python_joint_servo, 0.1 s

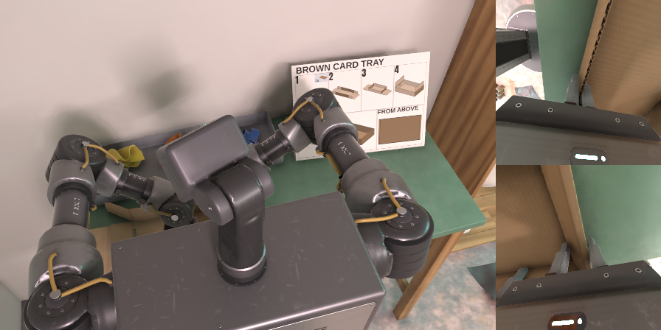R joints 78 6 -117 106 -65 -19 13, 378 -66 32, 0 0 -100, -8 -100 0, 34. L joints 79 5 -126 113 -59 -24 100, 338 85 19, 0 -1 -100, 100 -8 0, 2. Torso joints 873. Base. Camera -244 54 1203, 59 -14 -79, -25 -97 -2
right.servo_j([1.358, 0.102, -2.046, 1.845, -1.142, -0.333, 0.230])
right.gripper.move(0.034)
left.servo_j([1.382, 0.080, -2.198, 1.967, -1.027, -0.412, 1.752])
left.gripper.move(0.002)
torso.move(0.873)
base.move(0.000, 0.000, 0.000)

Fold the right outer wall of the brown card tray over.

right.servo_j([1.339, 0.100, -2.054, 1.819, -1.129, -0.343, 0.207])
right.gripper.move(0.030)
left.servo_j([1.376, 0.081, -2.201, 1.957, -1.024, -0.410, 1.744])
left.gripper.move(0.000)
